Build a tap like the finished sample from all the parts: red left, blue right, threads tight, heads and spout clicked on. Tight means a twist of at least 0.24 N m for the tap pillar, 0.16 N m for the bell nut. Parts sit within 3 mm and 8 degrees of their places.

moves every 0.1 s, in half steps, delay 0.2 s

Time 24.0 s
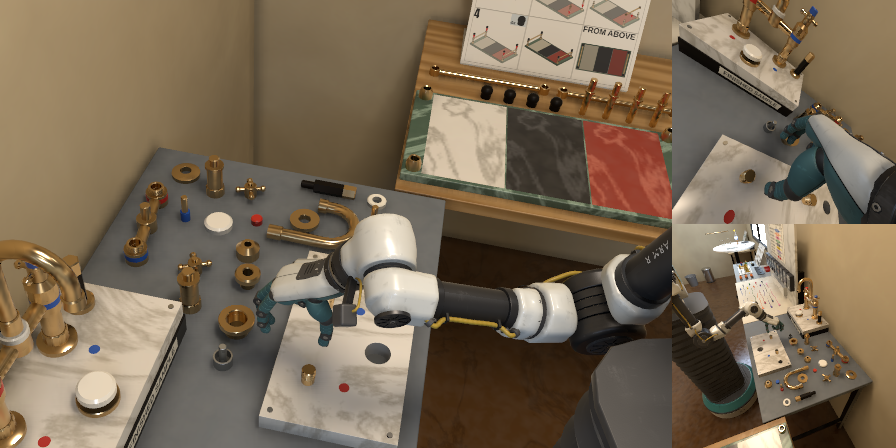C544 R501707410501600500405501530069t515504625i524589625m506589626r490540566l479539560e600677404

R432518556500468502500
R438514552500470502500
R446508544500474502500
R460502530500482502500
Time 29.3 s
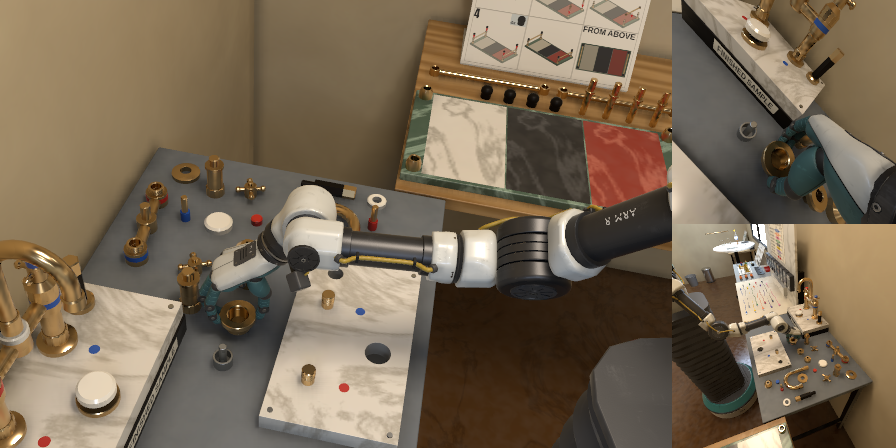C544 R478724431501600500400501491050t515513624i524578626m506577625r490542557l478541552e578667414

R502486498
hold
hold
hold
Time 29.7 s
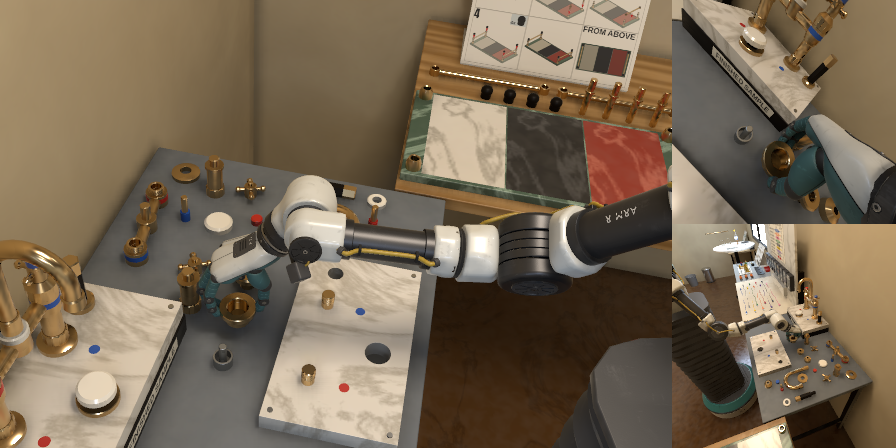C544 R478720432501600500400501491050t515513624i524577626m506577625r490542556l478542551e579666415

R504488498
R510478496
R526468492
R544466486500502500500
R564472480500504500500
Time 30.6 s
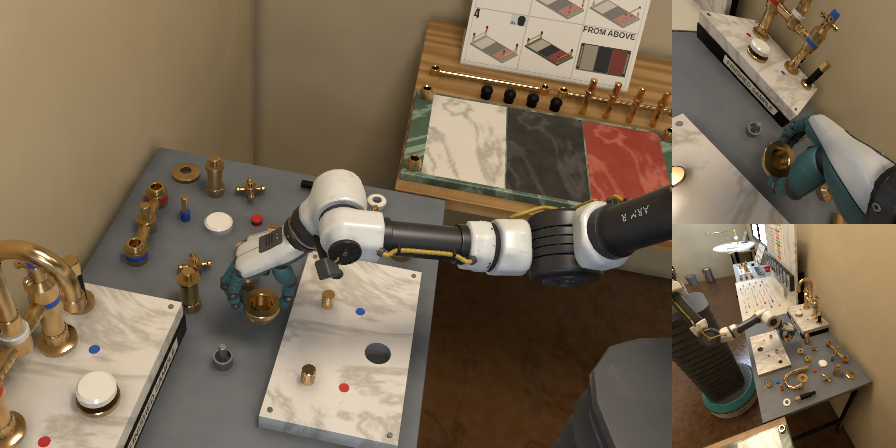C544 R487714429500600500400500493050t515513624i524577626m506577625r490542556l478542551e593668422

R582498478498508498500t502515499m500493499
R582498480500506498500
R584496480500506498500
R584496478500508500500
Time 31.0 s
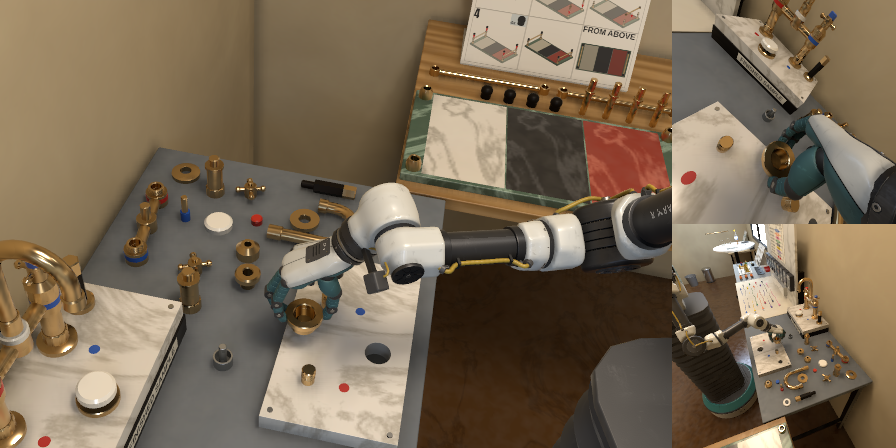C544 R506713424500600500400500500050t515513624i524577626m506577625r490542556l478542551e611666428

R582494480500508500500
R576496482500506500500
R566496484500506498500
R548498488
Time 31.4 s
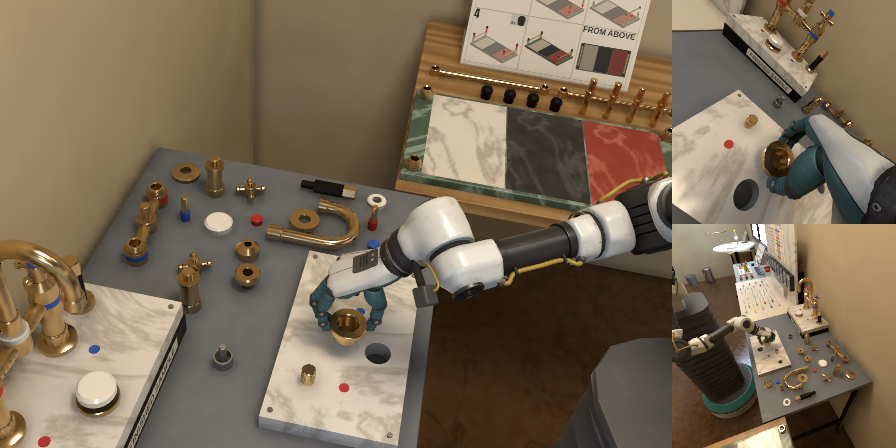C544 R523713420500600500400500505050t516513625i524577626m506577625r490542556l478542551e626660434

R530498492
R514498496
hold
hold
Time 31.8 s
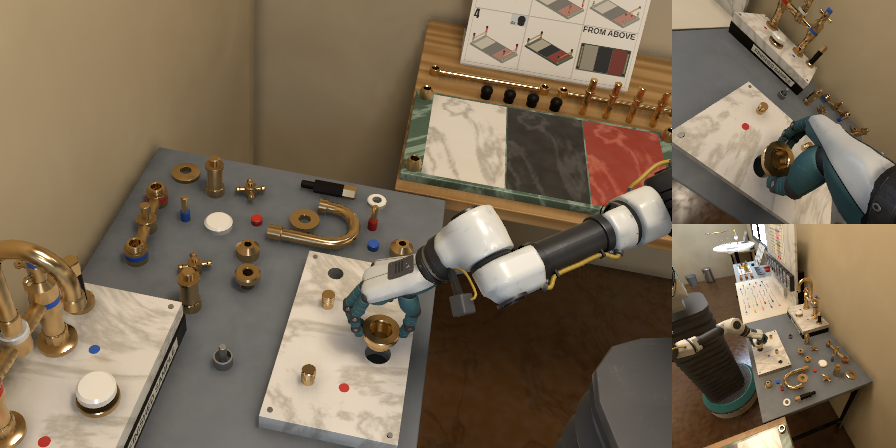C544 R534713418500600500400500508050t516513625i524577626m506577625r490542556l478542551e635654437

hold
R498498496500502500500
hold
hold
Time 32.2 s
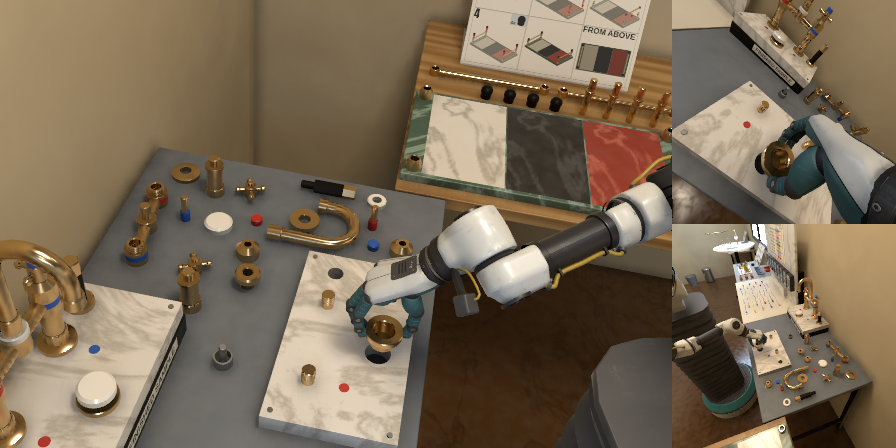C544 R534713418500600500400500508050t516513625i524577626m506577625r490542556l478542551e635653438

R498496498
hold
Rt500516498
R498500498
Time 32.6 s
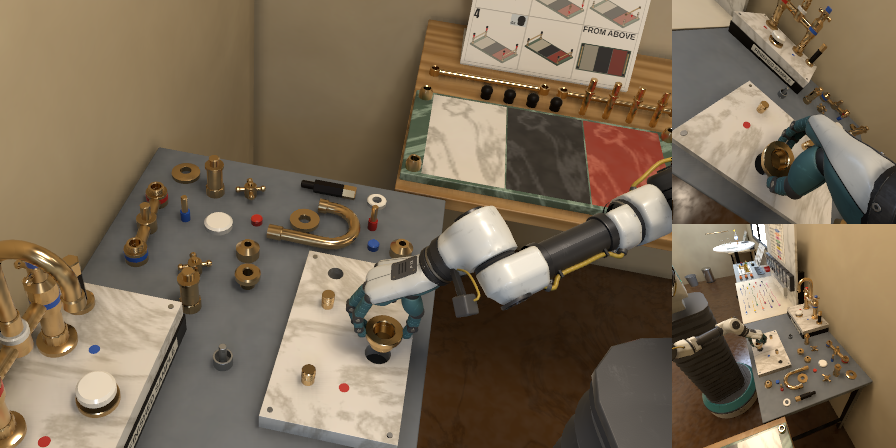C544 R534713418500600500400500509050t516513625i524577626m506577625r490542556l478542551e635653437

R500502498
R500506498
R498512496
R496516496
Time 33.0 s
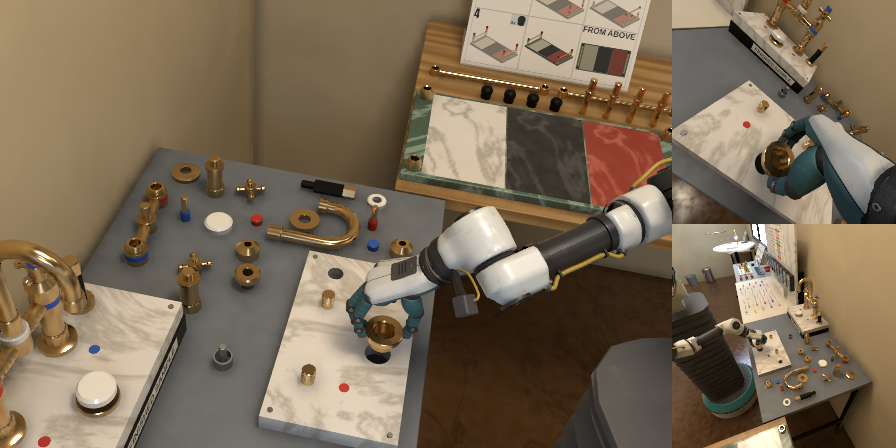C544 R534713418500600500400500509050t515513625i524577626m506577626r490542556l478542551e635653437

R494518496
R496516496
R496510498
R498504498
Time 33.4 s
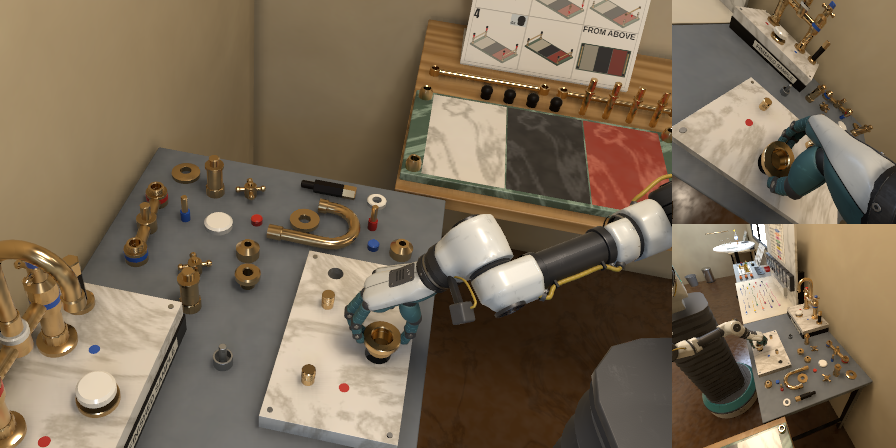C544 R534717418500600500400500509050t515513625i524577626m506577626r490542556l478542551e636657433

hold
hold
hold
hold
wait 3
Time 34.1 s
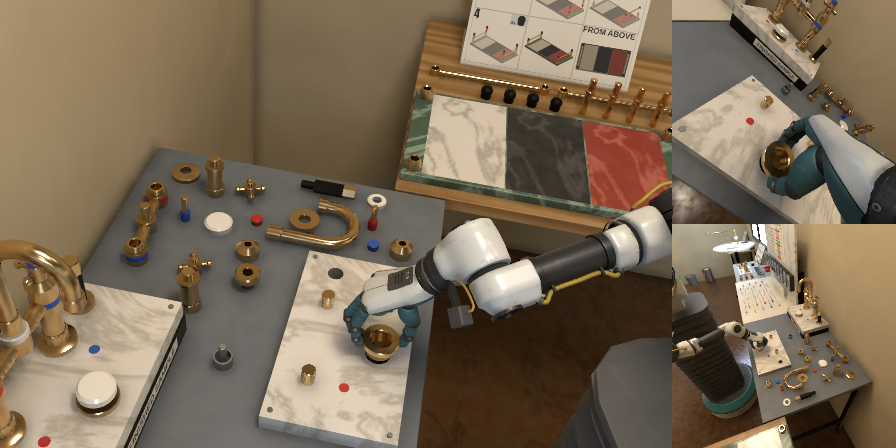C544 R534718418500600500400500509050t515513625i524577626m506577626r490542556l478542551e636659431

R496498496
hold
R496498498
R498498498
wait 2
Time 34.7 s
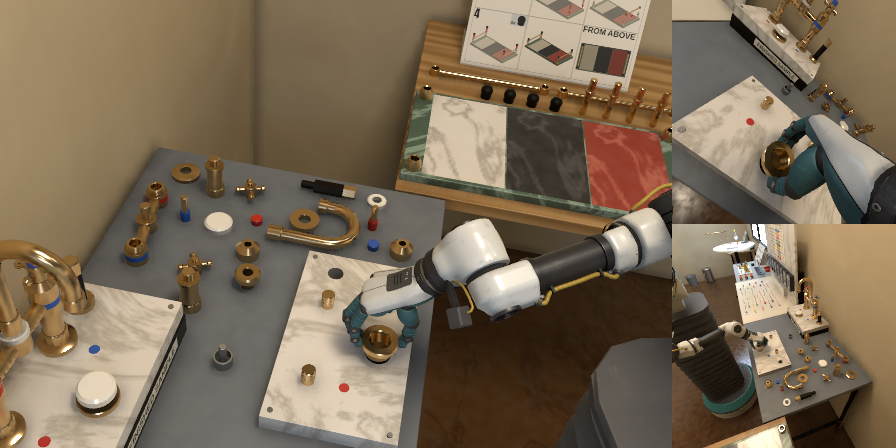C544 R533719418500600500400500509050t515513625i524577626m506577626r490542556l478542551e636659431

Rt502516498
R500500496
R500502496
R498504498
R498504498
R498504498
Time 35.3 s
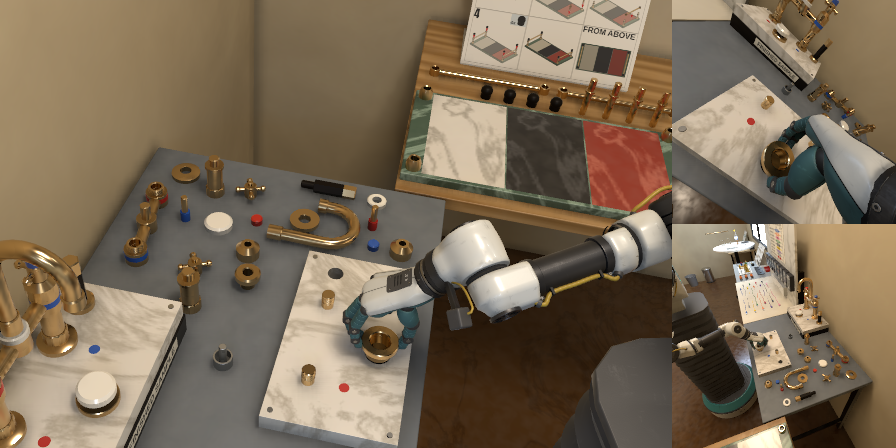C544 R534719418500600500400500509050t515513625i524577626m506577626r490542556l478542551e636660430

R498504498
R498506498
R498508496
R498508496
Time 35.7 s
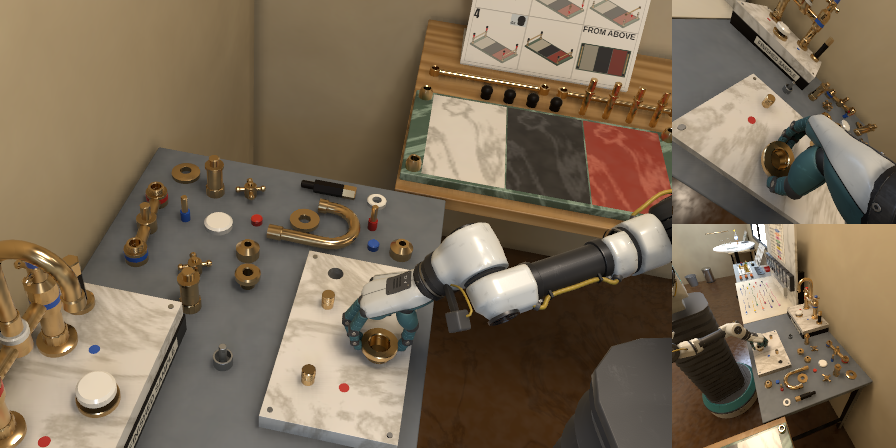C544 R533720418500600500400500509050t516513625i524577626m506577626r490542556l478542551e636661429

R498506498
R500506498
R500506498
R500504498
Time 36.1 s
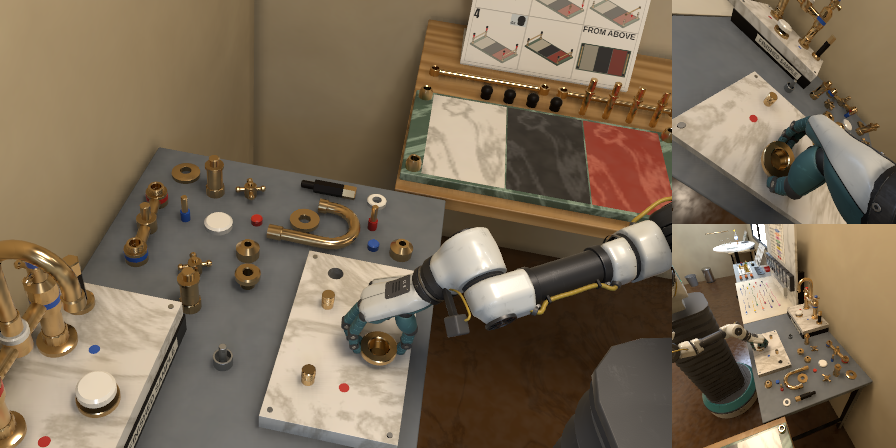C544 R533723418500600500400500509050t516513625i524577626m506577626r490542556l478542551e636662427

hold
hold
hold
R498500496t500508499i500495499m500497499
Rt500499500i500499500m500499500
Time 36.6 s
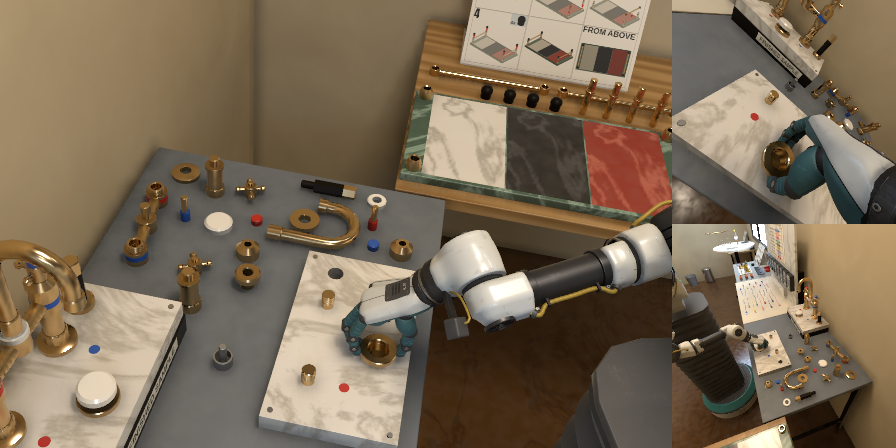C544 R534724418500600500400500509050t516513625i524577626m506577626r490542556l478542551e636663426

Rt500498500i500502500m500502500
R500498498t500496500i500505500m500505500
Rt500494500i500510500m500511500r500499502l500499501
Ri500509500m500511500r500497503l501497503
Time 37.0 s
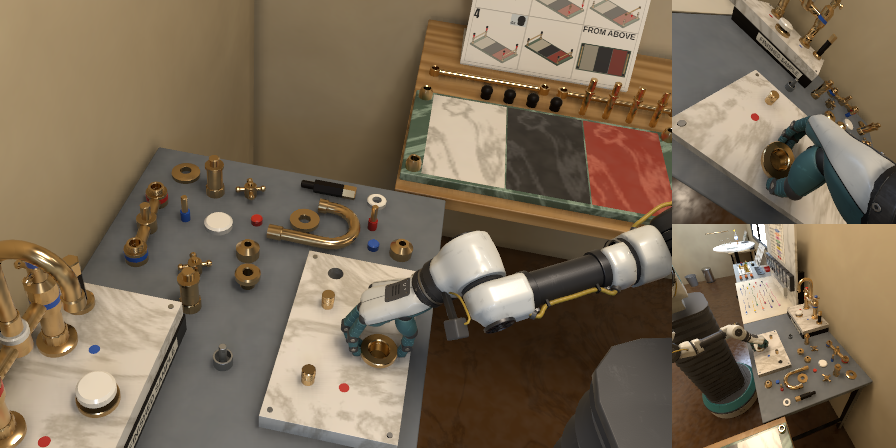C544 R533724418500600500400500509053t515510625i524578626m506577625r490542556l478542551e636663425

Rt500498500i500505500m500510500r500498506l500499504
Rt500501500i500501500r500499504l501498504
Ri500499500r500500503l500499506
Rm500501500r500500502
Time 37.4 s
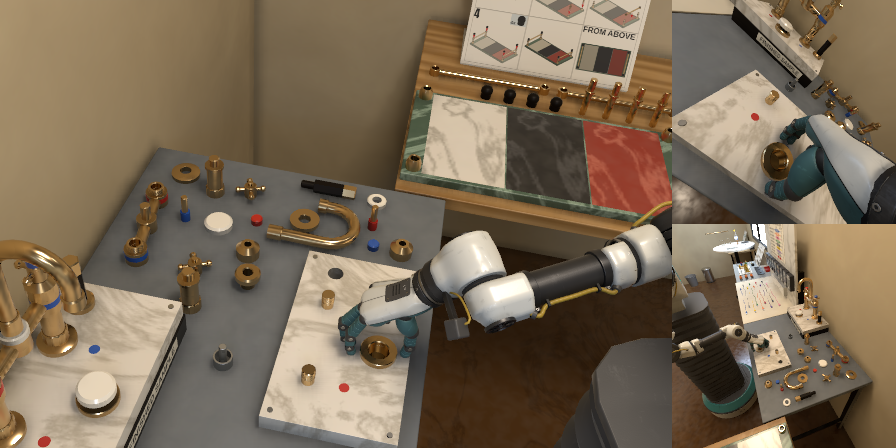C544 R534724418500600500400500509068t515505625i524587626m506589625r490540560l478540554e636663426

R498496498m500499500r500500502
R498492500r500500502
R498486500m500497500r500500502
R500482498m500497500r500500502
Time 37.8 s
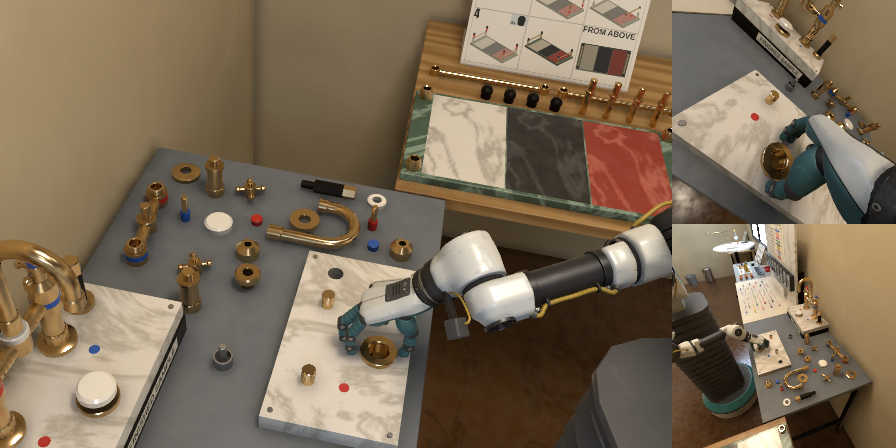C544 R534724418500600500400500509067t515507625i524587626m506590625r490540563l478539559e636663426

R500482496
R498482496r500500501
R496486498m500499500
hold
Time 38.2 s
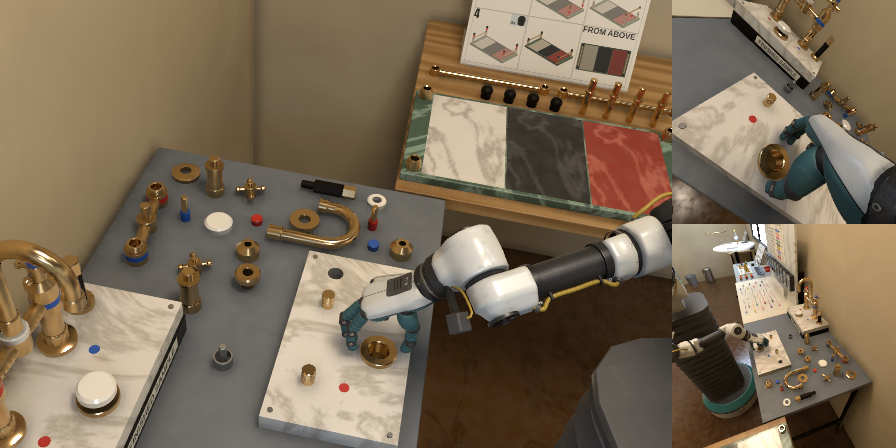C544 R534721418500600500400500509065t515507625i524587626m506587625r490540565l478539559e636661428

hold
hold
R500498498t500511500i500489500m500488500
hold
R500500498t500510500i500489500m500488500
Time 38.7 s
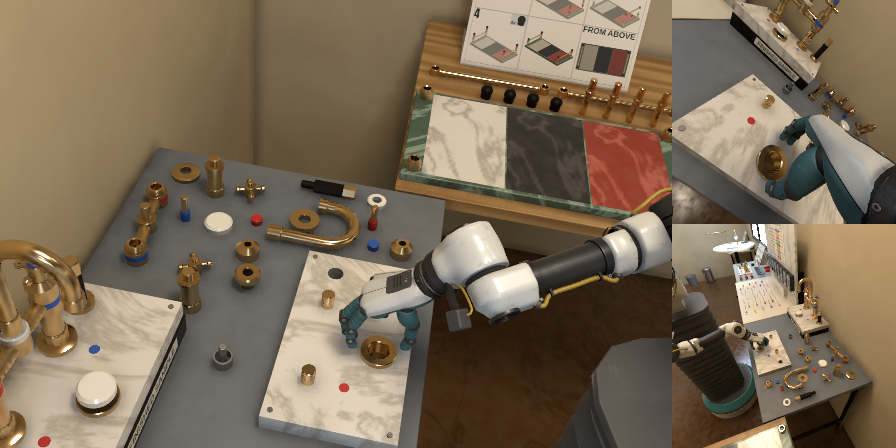C544 R533720418500600500400500509065t515507625i524587626m506587625r490540566l478539559e636660430

R500504496t500510500i500494500
R500506498t500504500i500494500m500495500
R500508498t500503500i500495500m500496500
R498508498i500498500m500499500
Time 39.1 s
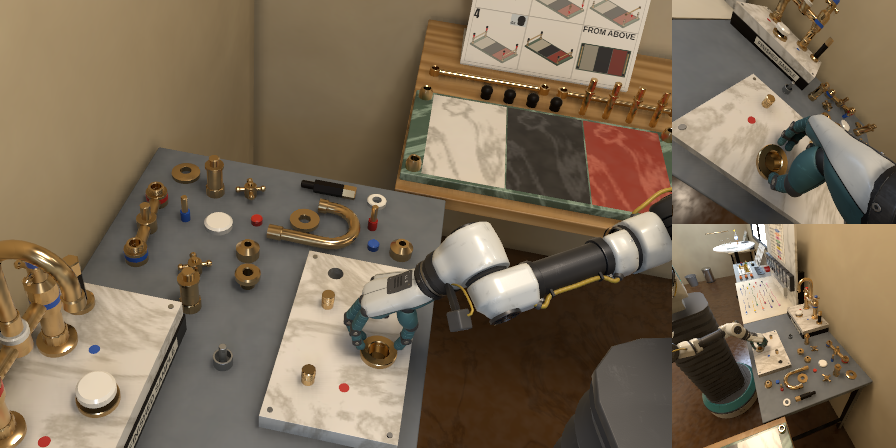C544 R534720418500600500400500509041t515518625i524574626m506573625r490540566l478539559e636660429

R498506498t500506499i499497499m500497499r500500499l501500499
R498504498t500501500i500499500m500499500r500500501l501500500
R500506500t500505499i500497500m500497500r500501500
R498508500t500508498i500496499m500497499r500501498l500501498
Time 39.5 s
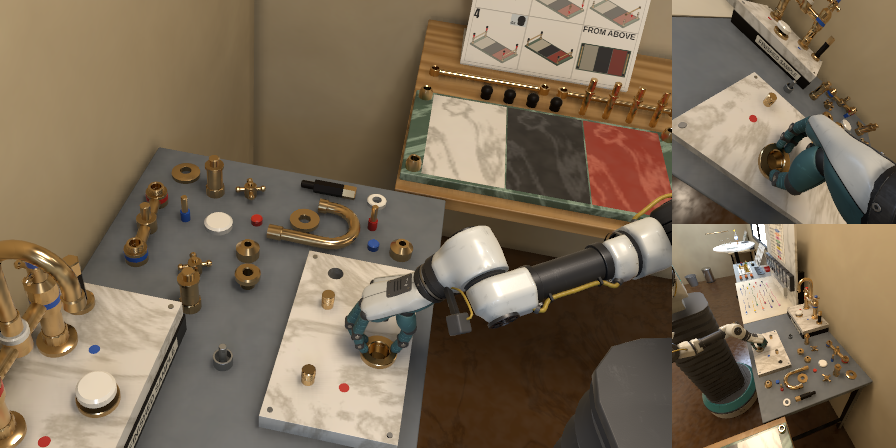C544 R534722418500600500400500509034t515521625i524569625m506570625r490540566l478539559e636661428

Rr500500497l500500497
R500508498r500500497
Rt501507499i500499500r500500497l500500498
Rt501507499r500500497l500501498
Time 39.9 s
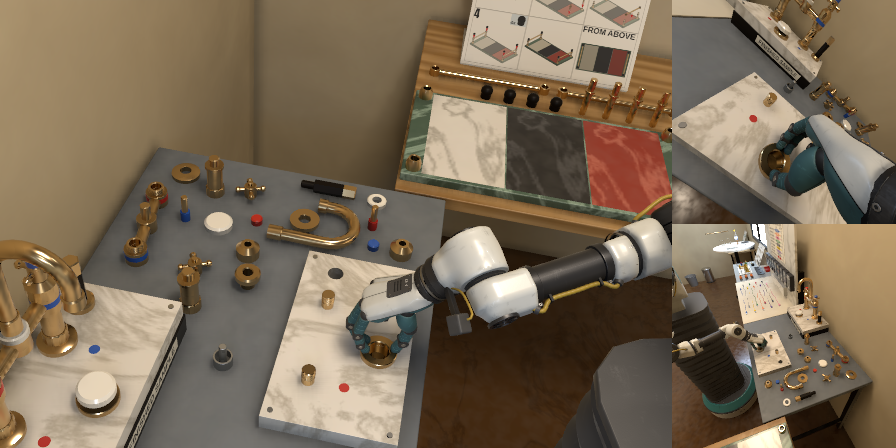C544 R534722418500600500400500509030t515522624i523566625m506567624r490541564l479540557e636662428

Rl501501498
Rr500500497l500501498
Rm500501500l500501498
Rt501506499r499501498
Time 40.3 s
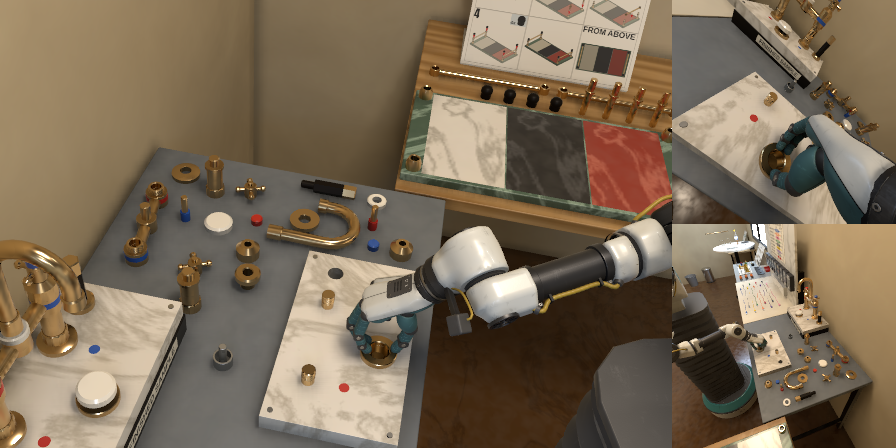C544 R534722418500600500400500509029t515522624i523565624m506566624r491540560l479540554e636662428

R498502500i500501501m500501501r499501500
R498492498t501503500i500503501m500502501r500500503l501499502
R492476498t500501500i500505501m500503501r500499504l500499504
R480456498t500498501m500503501l500499503
R460450498500504500500i500503500r500500502
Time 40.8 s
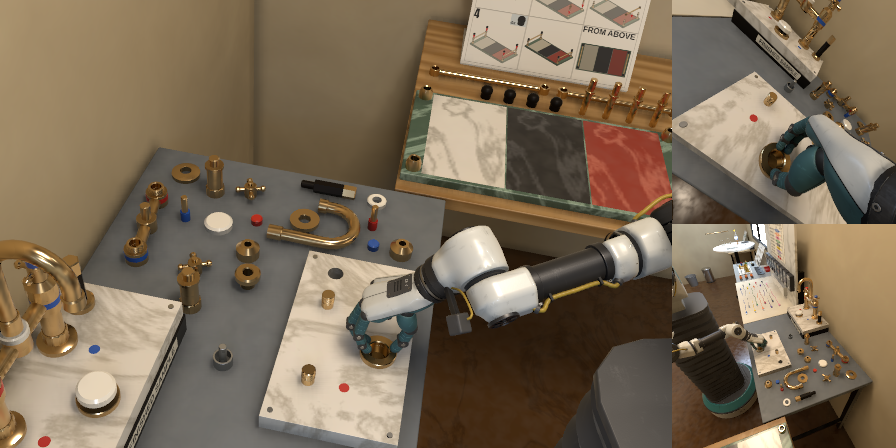C544 R534722418501600500400501509029t515523624i523565625m506567624r490541559l478541553e636661428

R432458496500506500500r500500502l500500502
R412470494500508500500r500500502
R402474494500508500500r500500502
R402478492502508500500r500500502l500500502
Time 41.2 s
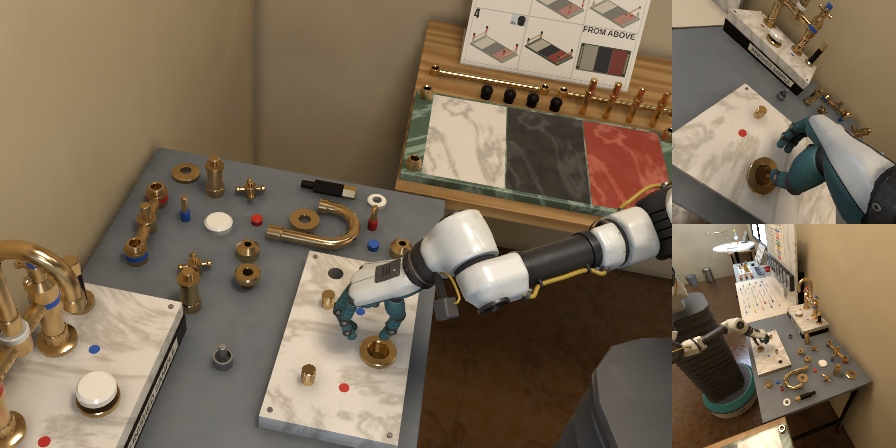C544 R527714418500600499401500511033t515522625i523570625m506570626r490540563l478540557e630662430

R404482492502508500500r500500502
R406490490500508500500l501499501
R406496492500508500500
R406502492502508500500
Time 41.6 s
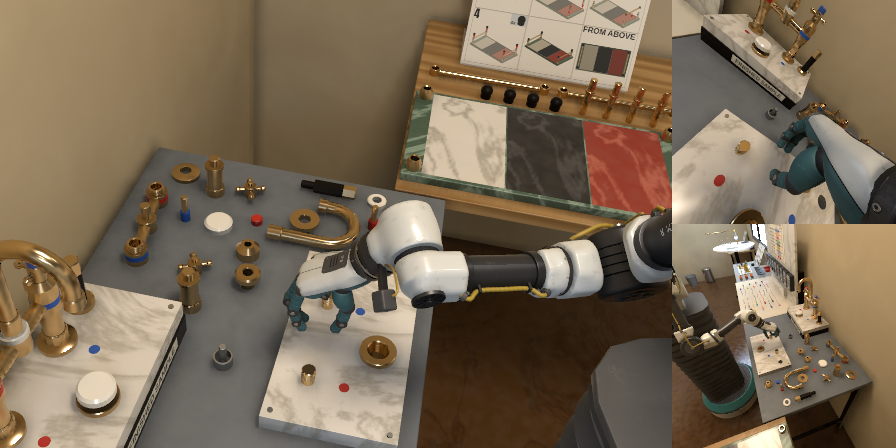C544 R510710417500600500401500516033t515522625i523571625m506570626r490540565l478540559e611673418

R406504494502508502500
R412504494500508502500
R420502494500506502500
R438500494502506500500
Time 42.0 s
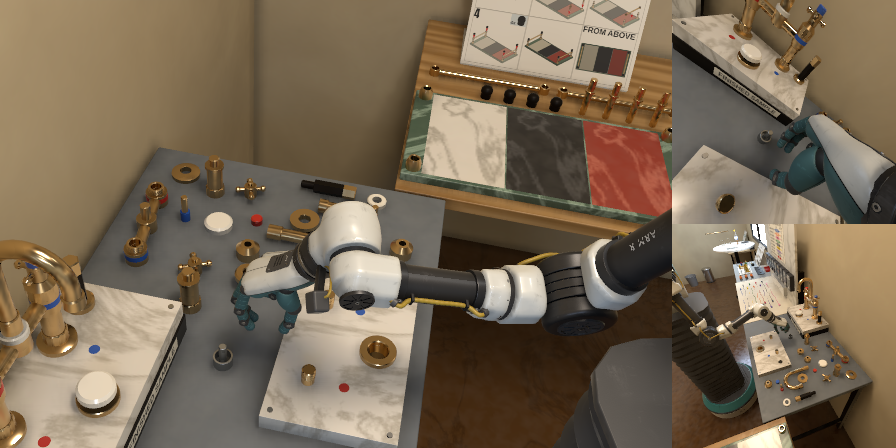C544 R489710416501600499402501522033t515522625i523571625m506570626r490540566l479539559e591675405

R458500494
R478498496
hold
hold
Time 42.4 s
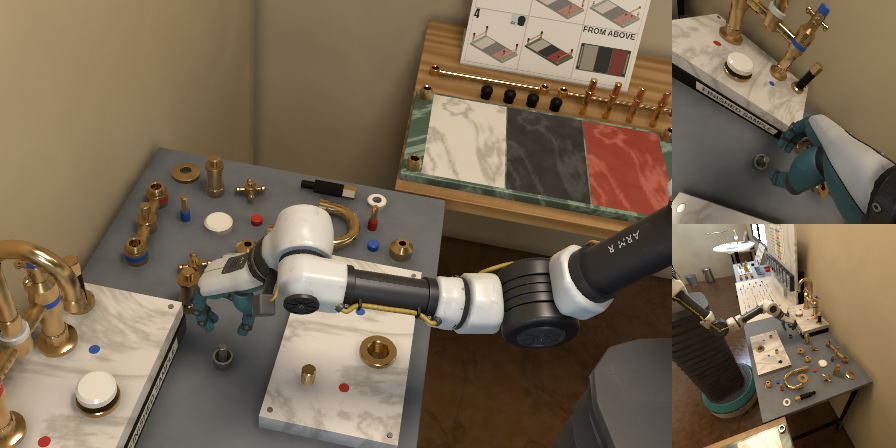C544 R475711415501600499403501525033t515522625i523571625m506570626r490540566l479539559e577672399

R502496498
hold
hold
hold
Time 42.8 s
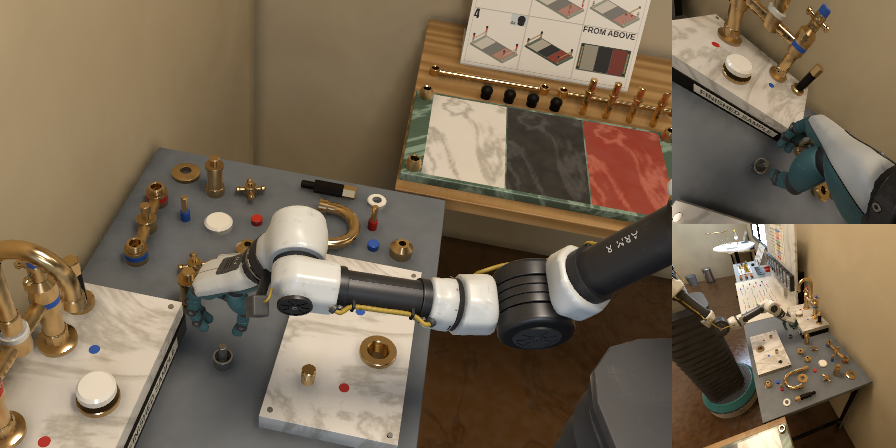C544 R474712415501600500403501526033t515522625i523571625m506570626r490540566l479539559e576672398

hold
R504496500
hold
R504496500
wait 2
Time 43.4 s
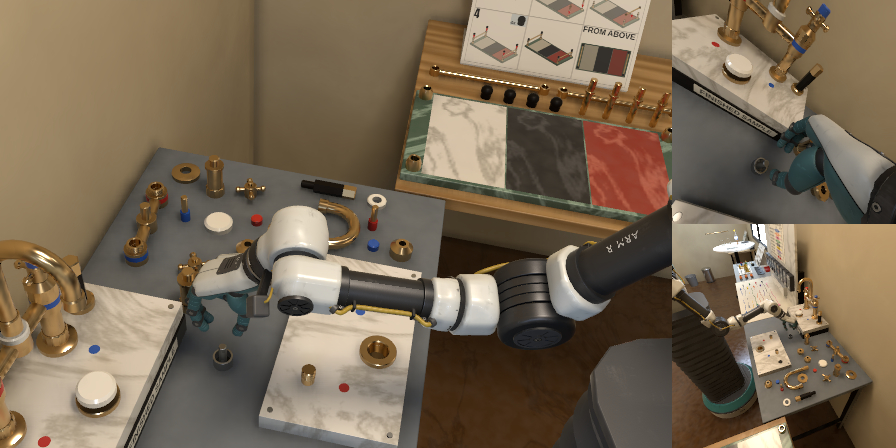C544 R474712415501600500403501526033t515522625i523571625m506570626r490540566l479539559e576672398

R502500498
R502506498
R504518496
R506528496
R506538496
R504540496
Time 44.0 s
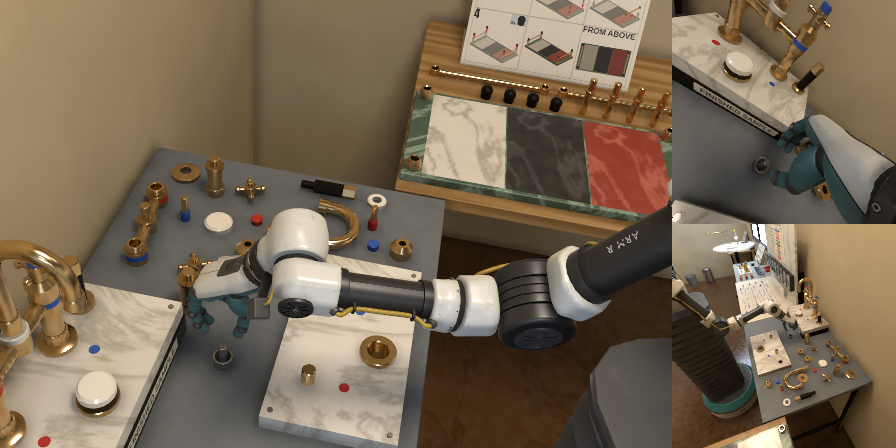C544 R474713415501600500403501526033t515522625i523571625m506570626r490540566l479539559e577672398

R504538496
R504532496
R504522496
R502512496
